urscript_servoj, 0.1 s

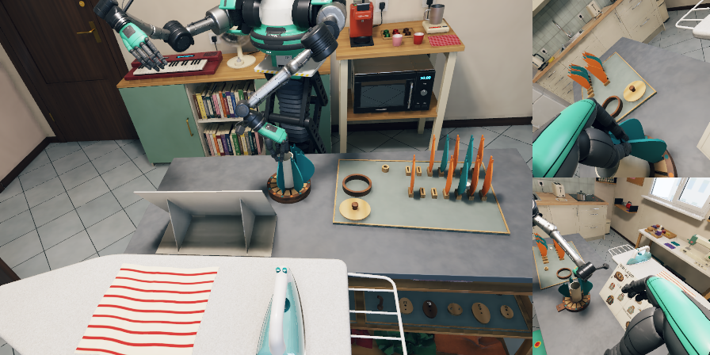R joints 81 26 -21 54 82 -113 -18, 533 -213 1339, -34 26 -90, 59 81 1, 96, tips 15 -12 123, 21 106 124, 4 106 125, -13 107 122, -28 104 102. L joints 93 15 -123 71 -95 96 -23, 505 186 981, 2 6 -100, 20 -98 -5, 0, tips 15 -38 125, 16 -53 126, 7 -44 67, -10 -41 59, -22 -41 54. Torso joints 407. Base. Camera 1414 710 1764, -65 -42 -63, -45 88 -13
servoj([1.4203, 0.4563, -0.3688, 0.9422, 1.4320, -1.9742, -0.3182]) # right
rq_move(0) # right
set_thumb([0.015, -0.012, 0.123]) # right
set_index([0.021, 0.106, 0.124]) # right
set_middle([0.004, 0.106, 0.125]) # right
set_ring([-0.013, 0.107, 0.122]) # right
set_little([-0.028, 0.104, 0.102]) # right
servoj([1.6186, 0.2682, -2.1534, 1.2321, -1.6515, 1.6689, -0.4017]) # left
rq_move(255) # left
set_thumb([0.015, -0.038, 0.125]) # left
set_index([0.016, -0.053, 0.126]) # left
set_middle([0.007, -0.044, 0.067]) # left
set_ring([-0.010, -0.041, 0.059]) # left
set_little([-0.022, -0.041, 0.054]) # left
set_torso([0.407])
set_base([0.000, 0.000, 0.0000])

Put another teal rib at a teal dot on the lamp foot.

servoj([1.6077, 0.2615, -2.1546, 1.2168, -1.6522, 1.6649, -0.4029]) # left
rq_move(254) # left
set_thumb([0.016, -0.045, 0.122]) # left
set_index([0.017, -0.046, 0.123]) # left
set_middle([0.007, -0.045, 0.066]) # left
set_little([-0.021, -0.041, 0.054]) # left
set_base([0.000, 0.000, 0.0001])
